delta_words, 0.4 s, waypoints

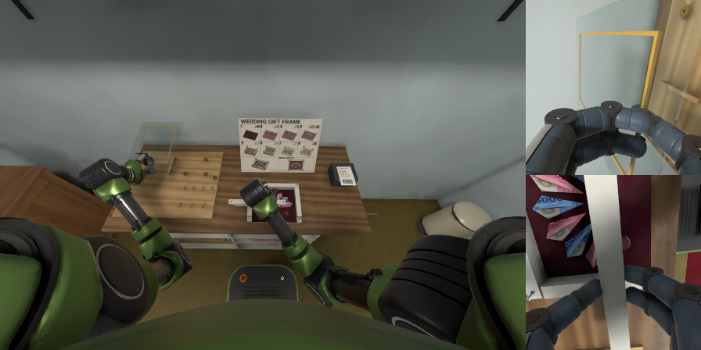R -27 740 321, -1 100 -2, -2 -2 -100, 17, tips 0 -17 145, 12 17 146, -12 17 146. L -484 593 462, -1 38 93, 0 93 -38, 0, tips 0 24 145, 12 19 116, -12 19 116. Base. Head 0 57. Camera 1654, 0 85 53, 100 0 0

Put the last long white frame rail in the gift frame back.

R right 86 down 16 near 52 tipnear 1 close 15t500512495i500489496m500489496 L up 1 tipaway 0 open 1t500475489i500505499m500505499 B500500500
